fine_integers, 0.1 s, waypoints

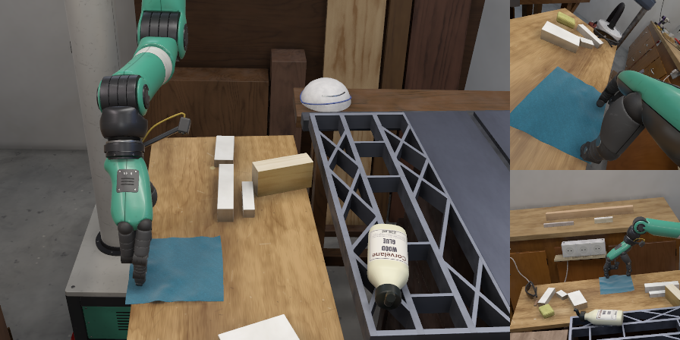R 84 -686 21, 1 1 -100, 5 -100 -1, 55, tips 21 7 153, 21 109 154, 8 55 93. Camera 256 -1467 718, 1 83 -56, 100 0 2
8353,-68641,2065,-31330,-808,-181,5483,2086,679,15259,2084,10944,15375,806,5459,9288

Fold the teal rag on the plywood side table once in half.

8314,-68698,3200,-31204,136,-780,5216,2188,1040,15260,2170,10872,15385,803,5462,9302
